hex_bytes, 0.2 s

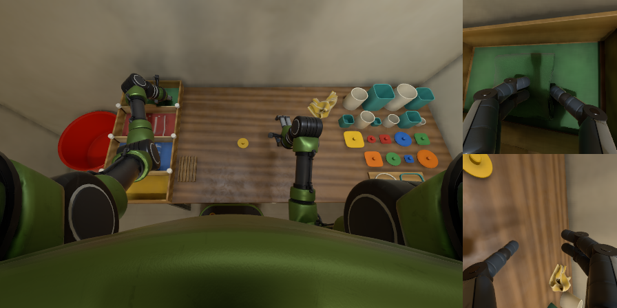R 210 732 405, -12 69 72, 6 -72 70, 65, tips 0 -42 146, 12 41 147, -12 41 147. L -372 807 628, -23 85 47, 97 26 0, 30, tips 0 24 145, 12 -23 146, -12 -23 147. Base. Head 0 69. Camera 847, 0 93 36, 100 0 0

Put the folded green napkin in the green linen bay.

8008008008008008007A680080080080080080080080080081E85E7DA7467F87A0C22800800800800800800800800800800800800800800
